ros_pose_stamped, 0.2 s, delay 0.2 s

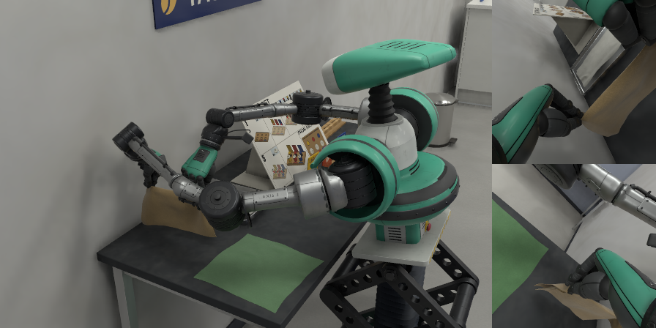R 479 200 975, 8 -1 -100, 2 100 -1, 0, tips 11 40 126, 22 48 125, 3 51 126, -10 43 56, -22 42 51. L 664 199 976, 31 -1 -95, 3 100 0, 0, tips 17 -45 124, 26 -51 126, 6 -43 123, -10 -43 56, -22 -41 51. Base. Camera -283 1263 1676, 46 -78 -42, -87 -49 -3
right_pose: {position: {x: 0.4788, y: 0.2002, z: 0.9752}, orientation: {x: 0.009, y: 0.999, z: -0.003, w: 0.040}}
right_gripper: {position: 0.0000}
right_thumb: {thumb_x: 0.0105, thumb_y: 0.0405, thumb_z: 0.1257}
right_index: {index_x: 0.0215, index_y: 0.0482, index_z: 0.1249}
right_middle: {middle_x: 0.0025, middle_y: 0.0510, middle_z: 0.1265}
right_ring: {ring_x: -0.0098, ring_y: 0.0428, ring_z: 0.0556}
right_little: {little_x: -0.0218, little_y: 0.0415, little_z: 0.0509}
left_pose: {position: {x: 0.6644, y: 0.1989, z: 0.9759}, orientation: {x: 0.016, y: 0.988, z: -0.003, w: 0.157}}
left_gripper: {position: 0.0000}
left_thumb: {thumb_x: 0.0165, thumb_y: -0.0453, thumb_z: 0.1242}
left_index: {index_x: 0.0255, index_y: -0.0514, index_z: 0.1260}
left_middle: {middle_x: 0.0062, middle_y: -0.0434, middle_z: 0.1234}
left_ring: {ring_x: -0.0101, ring_y: -0.0435, ring_z: 0.0558}
left_little: {little_x: -0.0218, little_y: -0.0414, little_z: 0.0510}
base: {forward: 0.0000, left: 0.0000, turn_left: 0.000}

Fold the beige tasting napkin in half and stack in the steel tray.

right_pose: {position: {x: 0.4789, y: 0.2001, z: 0.9752}, orientation: {x: 0.009, y: 0.999, z: -0.003, w: 0.040}}
right_thumb: {thumb_x: 0.0171, thumb_y: 0.0694, thumb_z: 0.1146}
right_index: {index_x: 0.0203, index_y: 0.0366, index_z: 0.1205}
right_middle: {middle_x: 0.0046, middle_y: 0.0379, middle_z: 0.1188}
right_ring: {ring_x: -0.0099, ring_y: 0.0430, ring_z: 0.0553}
right_little: {little_x: -0.0214, little_y: 0.0414, little_z: 0.0512}
left_pose: {position: {x: 0.6643, y: 0.1989, z: 0.9758}, orientation: {x: 0.016, y: 0.988, z: -0.003, w: 0.157}}
left_thumb: {thumb_x: 0.0163, thumb_y: -0.0543, thumb_z: 0.1208}
left_index: {index_x: 0.0218, index_y: -0.0424, index_z: 0.1226}
left_middle: {middle_x: 0.0057, middle_y: -0.0410, middle_z: 0.1226}
left_ring: {ring_x: -0.0102, ring_y: -0.0437, ring_z: 0.0555}
left_little: {little_x: -0.0214, little_y: -0.0414, little_z: 0.0511}
base: {forward: 0.0001, left: 0.0000, turn_left: 0.000}
